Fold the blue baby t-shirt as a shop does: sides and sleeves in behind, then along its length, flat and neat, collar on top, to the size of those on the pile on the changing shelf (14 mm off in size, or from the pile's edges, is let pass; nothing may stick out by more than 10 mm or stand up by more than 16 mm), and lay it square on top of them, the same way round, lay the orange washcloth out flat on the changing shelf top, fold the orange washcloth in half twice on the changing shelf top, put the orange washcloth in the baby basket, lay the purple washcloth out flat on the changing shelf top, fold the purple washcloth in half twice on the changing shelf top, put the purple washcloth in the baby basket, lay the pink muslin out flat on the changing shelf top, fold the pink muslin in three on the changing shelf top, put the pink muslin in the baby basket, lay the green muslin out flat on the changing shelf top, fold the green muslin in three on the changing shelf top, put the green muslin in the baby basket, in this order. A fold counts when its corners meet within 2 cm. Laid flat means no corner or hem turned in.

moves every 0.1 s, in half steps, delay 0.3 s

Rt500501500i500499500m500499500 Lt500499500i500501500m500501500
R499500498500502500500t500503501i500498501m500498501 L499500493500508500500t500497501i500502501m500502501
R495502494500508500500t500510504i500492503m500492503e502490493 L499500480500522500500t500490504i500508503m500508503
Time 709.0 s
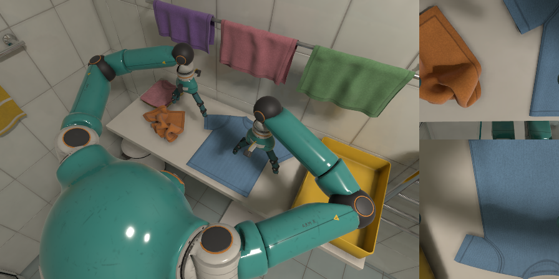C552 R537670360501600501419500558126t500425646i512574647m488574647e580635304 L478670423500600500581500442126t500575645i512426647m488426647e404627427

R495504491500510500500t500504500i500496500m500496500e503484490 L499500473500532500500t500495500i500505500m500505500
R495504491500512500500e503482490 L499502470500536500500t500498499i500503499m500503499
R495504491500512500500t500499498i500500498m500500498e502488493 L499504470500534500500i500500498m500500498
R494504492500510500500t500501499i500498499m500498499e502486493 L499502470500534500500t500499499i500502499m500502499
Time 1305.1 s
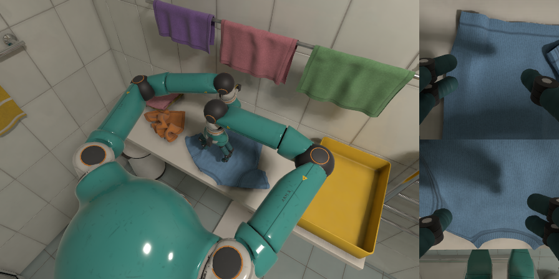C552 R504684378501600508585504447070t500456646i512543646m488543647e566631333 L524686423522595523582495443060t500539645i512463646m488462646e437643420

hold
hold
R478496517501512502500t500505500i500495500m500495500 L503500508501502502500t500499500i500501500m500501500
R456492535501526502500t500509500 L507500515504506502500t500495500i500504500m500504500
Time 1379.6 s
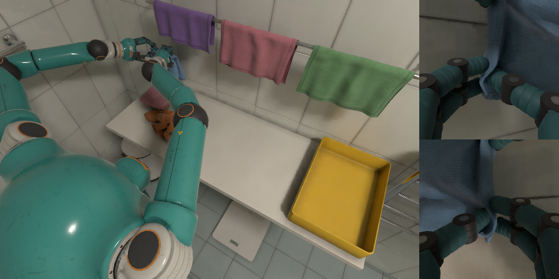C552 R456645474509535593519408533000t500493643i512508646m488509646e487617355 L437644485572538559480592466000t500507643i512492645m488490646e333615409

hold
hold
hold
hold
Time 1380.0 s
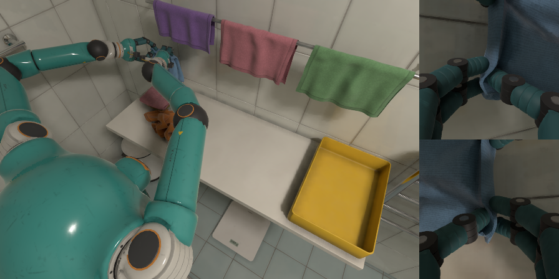C552 R456645474509535593519408533000t500493643i512508646m488509646e487617355 L437645485571538559480592466000t500507643i512492645m488490646e333615409

hold
hold
hold
hold
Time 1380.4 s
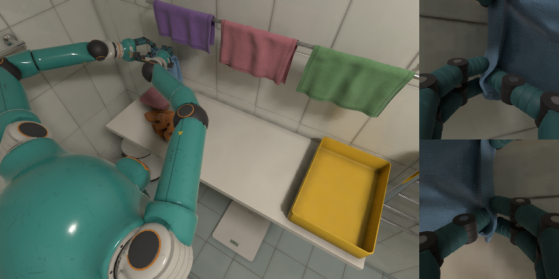C552 R456645474509535593519408533000t500493643i512508646m488509646e487617355 L437645485571538559480592465000t500507643i512492645m488490646e333615409

hold
hold
hold
hold
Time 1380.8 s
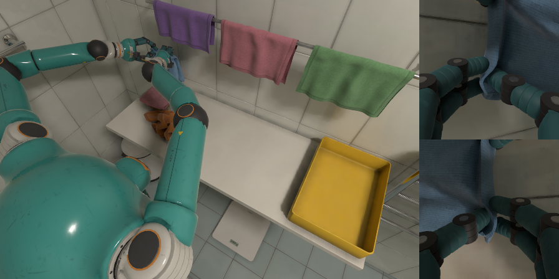C552 R456645474509535593519408533000t500493643i512508646m488509646e487617355 L437645485571538559480592465000t500507643i512492645m488490646e333615409

hold
hold
hold
hold
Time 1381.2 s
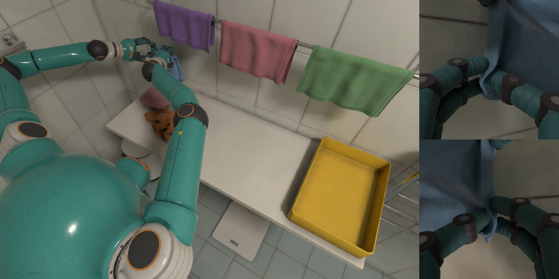C552 R456645474509535593519408533000t500493643i512508646m488509646e487617355 L437645485571538559480592465000t500507643i512492645m488490646e333615409

hold
hold
hold
hold
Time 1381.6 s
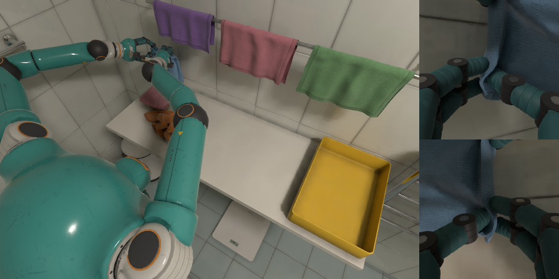C552 R456645474509535593519408533000t500493643i512508646m488509646e487617355 L437645485571538559480592465000t500507643i512492645m488490646e333615409

hold
hold
hold
hold
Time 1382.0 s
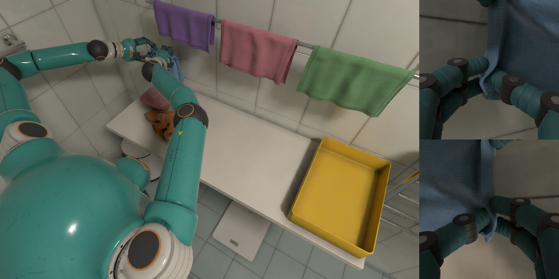C552 R456645474509535593519408533000t500493643i512508646m488509646e487617355 L437645485571538559480592465000t500507643i512492645m488490646e333615409

hold
hold
hold
hold
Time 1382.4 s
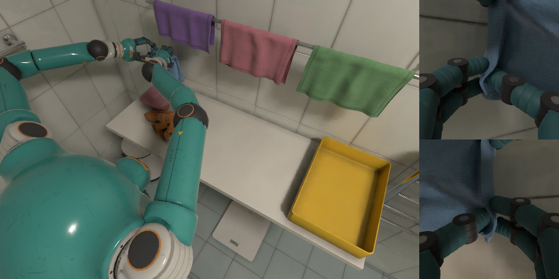C552 R456645474509535593519408533000t500493643i512508646m488509646e487617355 L437645485571538559480592465000t500507643i512492645m488490646e333615409

hold
hold
hold
hold
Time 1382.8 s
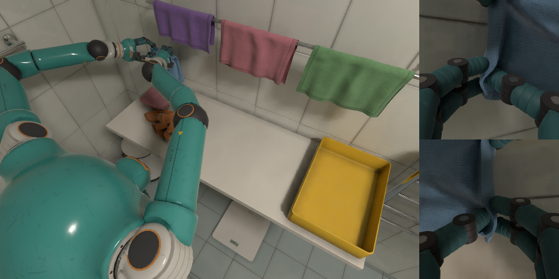C552 R456645474509535593519408533000t500493643i512508646m488509646e487617355 L437645485571538559480592465000t500507643i512492645m488490646e333615409

hold
hold
hold
hold
hold
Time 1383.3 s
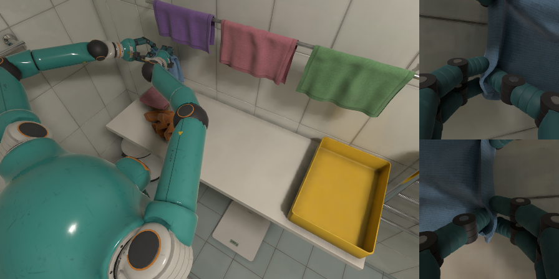C552 R456645474509535593519408533000t500493643i512508646m488509646e487617355 L437645485571538559480592465000t500507643i512492645m488490646e333615409

hold
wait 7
R505506506502500499500 L505508506502500499500
R513512513 L511516514
R511518514502500499500 L511520514502500499500
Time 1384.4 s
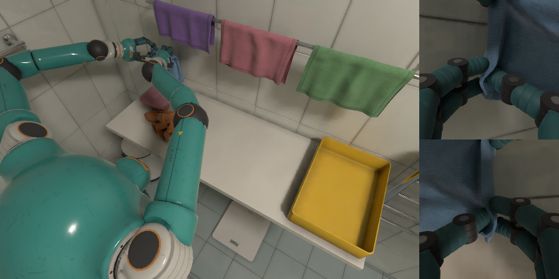C552 R456645474509535593519408533000t500493643i512508646m488509646e487617355 L437645485571538559480592465000t500507643i512492645m488490646e333615409

R510516513 L509520511
R505520506 L503524508502500499500
R502522503 L501526504
R501524502 L501528502
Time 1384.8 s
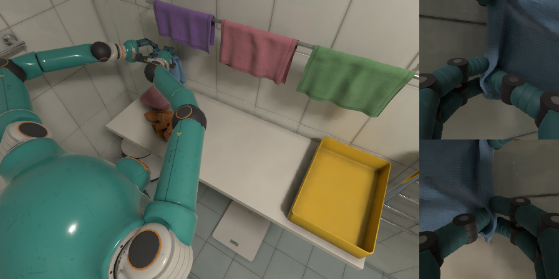C552 R458648477509534593519407532000t500493643i512508646m488509646e485620356 L439648487572537559481592466000t500507643i512492645m488490646e335619411

R504526502 L501530502
R501528502 L501528502
R500526500 L500528503
R500522500 L500526503
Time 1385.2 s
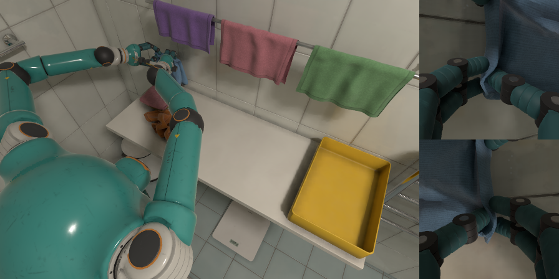C552 R458652478509534593519407532000t500493643i512508646m488509646e484622356 L439653488572536559481592467000t500507643i512492645m488490646e335622411

R500520500 L500524500
R499520496 L498520494
R494518489 L494518489
R490514485 L490514485
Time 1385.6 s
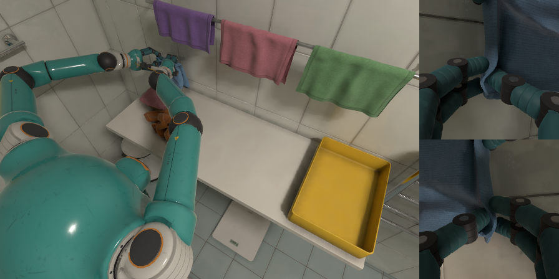C552 R459657478509534593519407532000t500493643i512508646m488509646e482625356 L440659488572536559481592467000t500507643i512492645m488490646e336626412

R491510482 L488512482
R489510480 L488508482
R489508480498500501500 L489508480498500501500
R489506480 L488506482497500502500
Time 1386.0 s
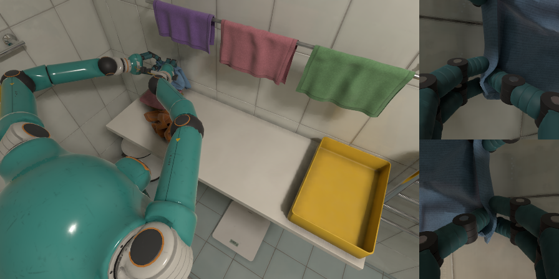C552 R457661476509534594519407532000t500493643i512508646m488509646e484627355 L439663486572536559481592467000t500507643i512492645m488490646e334629411

R489506480497500502500 L488504482497500502500
R487508480 L487506480497500502500
R488508479497500502500 L488506479
R487508477496500501500 L488508479496500501500
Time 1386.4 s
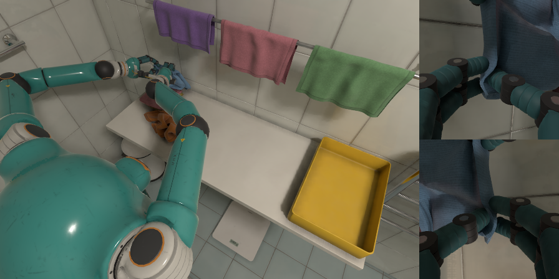C552 R455663471509535593519407533000t500493643i512508646m488509646e488627355 L436664482571537559480592466000t500507643i512492645m488490646e330629408

R485508478494500502500 L485508478495500504500
R485510478494500502500 L485506478495500504500
R487510477495500504500 L487510477495500504500
R487512477495500504500 L487510477494500502500
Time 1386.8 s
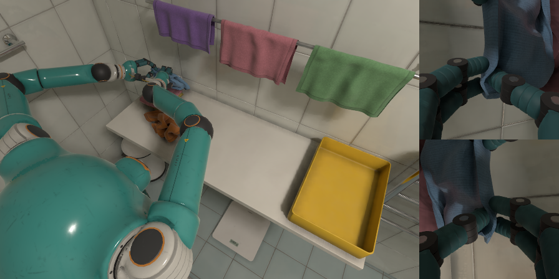C552 R452665467508538592520409535000t500493643i512508646m488509646e490627355 L433666477571540558479591463000t500507643i512492645m488490646e327627406

R488512479494500505500 L485512478492500503500
R487514480492500503500 L487512480494500505500
R487514480492500503500 L487514480494500505500
R488516482492498503500 L488514482491500505500
